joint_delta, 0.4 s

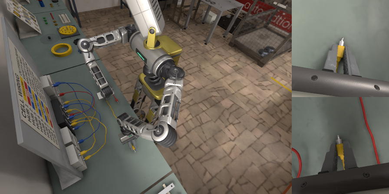R joints 88 7 -130 100 -96 83 7, 333 -130 837, -1 -54 -84, -100 2 0, 13. L joints 83 48 -125 114 -122 87 -12, 336 318 837, 0 53 -85, 100 0 0, 13. Torso joints 466. Base. Camera 486 563 1743, -37 -47 -80, -84 53 8

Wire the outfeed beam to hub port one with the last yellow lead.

R529507519526521518501487 L528514512532522528495487
